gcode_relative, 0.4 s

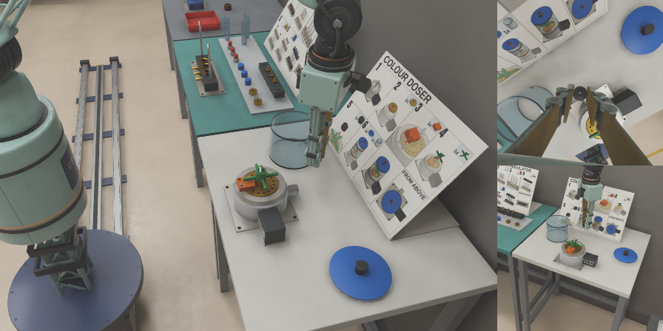R 762 -311 154, 1 0 -100, -64 -77 0, 28. Base. Camera 426 -978 786, 18 71 -68, 97 -24 1

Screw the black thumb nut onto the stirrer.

G91 G1 X-65.4 Y5.5 Z26.9 A0.0 B0.0 C0.0 S0.7
